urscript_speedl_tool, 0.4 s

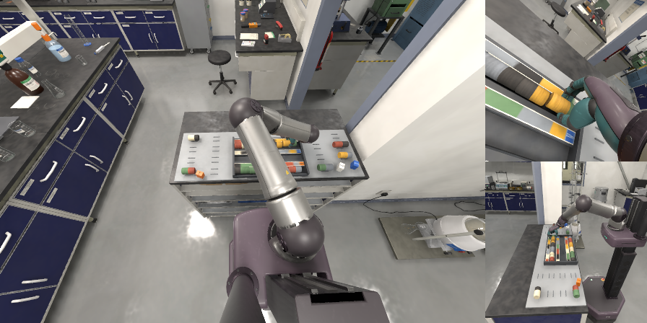R 269 740 565, 0 100 0, -2 0 100, 30, tips 15 25 124, 23 69 125, 6 69 125, -10 43 56, -22 42 51. Base. Camera 796, 0 86 51, 100 0 0

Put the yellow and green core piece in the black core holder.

speedl(in_tool([0.006, 0.001, 0.018, 0.00, 0.00, 0.00]), a=5)
rq_move(216)
set_thumb([0.000, 0.000, 0.000])
set_index([0.000, 0.000, 0.000])
set_middle([0.000, 0.000, 0.000])
set_ring([0.000, 0.000, 0.000])
set_little([0.000, 0.000, 0.000])
set_base([0.000, 0.000, 0.000])
